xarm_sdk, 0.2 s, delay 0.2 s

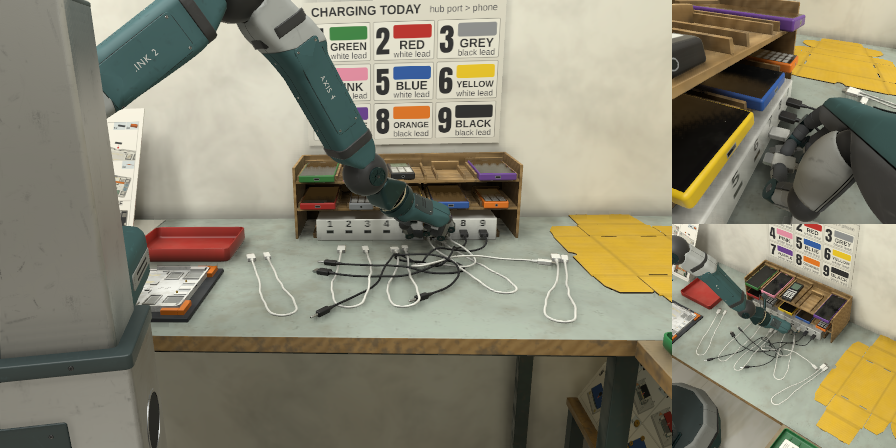R 349 -588 831, 56 -14 -81, -25 -97 0, 4, tips 18 33 106, 19 60 108, 6 45 63. Base. Camera -654 -263 1178, 95 -14 -29, -15 -99 -3
arm.set_servo_cartesian([349.1, -588.5, 831.1, -179.8, -35.5, -14.7])
arm.set_gripper_position(38)
arm.move_thumb(18.4, 32.7, 106.3)
arm.move_index(18.8, 59.5, 107.8)
arm.move_middle(6.4, 44.6, 63.1)
base.move(0.0, 0.0, 0.0)

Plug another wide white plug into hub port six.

arm.set_servo_cartesian([358.0, -590.2, 831.3, -179.8, -35.7, -14.3])
arm.set_gripper_position(0)
arm.move_thumb(19.3, 47.6, 98.5)
arm.move_index(21.2, 44.3, 99.8)
arm.move_middle(6.4, 44.6, 63.0)
base.move(-0.1, 0.0, 0.0)
